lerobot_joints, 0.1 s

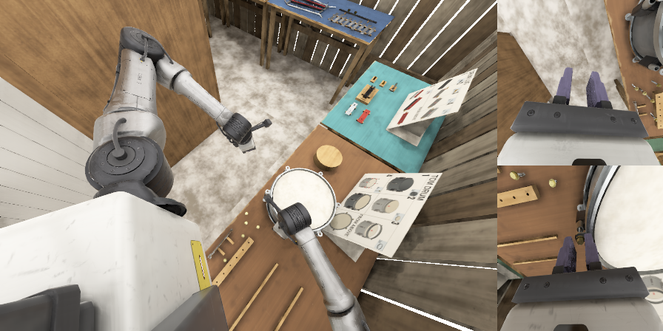R joints 51 6 -90 102 -128 93 -24, 330 83 190, 0 0 -100, 88 48 0, 18. L joints 80 89 -117 135 -140 61 56, 323 423 263, 31 14 -94, -8 -98 -17, 27. Torso joints 760. Base. Head 70 64. Camera 182 58 868, 15 41 -90, 94 -35 0
{"right_j1.pos": 51.4, "right_j2.pos": 6.3, "right_j3.pos": -90.5, "right_j4.pos": 102.1, "right_j5.pos": -128.4, "right_j6.pos": 93.2, "right_j7.pos": -23.7, "right_grip.pos": 19, "left_j1.pos": 79.5, "left_j2.pos": 89.3, "left_j3.pos": -116.8, "left_j4.pos": 134.6, "left_j5.pos": -140.3, "left_j6.pos": 61.3, "left_j7.pos": 55.6, "left_grip.pos": 28, "t1.pos": 760.5, "forward.pos": 0.0, "left.pos": 0.0, "turn_left.pos": 0.0, "pan.pos": 69.6, "tilt.pos": 64.2}

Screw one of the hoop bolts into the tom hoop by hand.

{"right_j1.pos": 51.4, "right_j2.pos": 6.7, "right_j3.pos": -90.6, "right_j4.pos": 102.9, "right_j5.pos": -128.4, "right_j6.pos": 93.4, "right_j7.pos": -23.4, "right_grip.pos": 0, "left_j1.pos": 79.5, "left_j2.pos": 89.3, "left_j3.pos": -116.8, "left_j4.pos": 134.6, "left_j5.pos": -140.3, "left_j6.pos": 61.3, "left_j7.pos": 55.7, "left_grip.pos": 28, "t1.pos": 760.5, "forward.pos": 0.0, "left.pos": 0.2, "turn_left.pos": 0.0, "pan.pos": 69.6, "tilt.pos": 64.2}
